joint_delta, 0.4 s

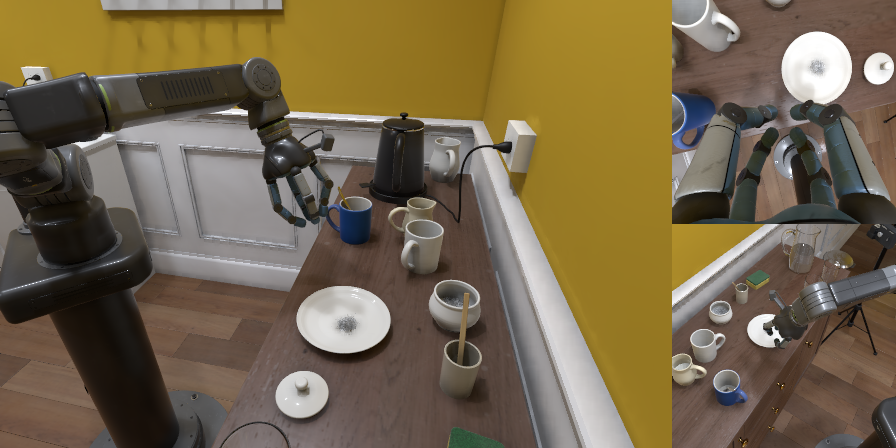R joints -80 -62 -80 110 95 -83 26, 418 -339 161, 20 -39 -90, -95 16 -28, 27, tips 0 -21 146, 21 0 147, 0 21 147, -21 0 146. Camera 120 -894 500, 47 73 -50, 84 -54 0

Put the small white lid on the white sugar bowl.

R646437516496494539313503t500499500i501500500m500501500r499500500
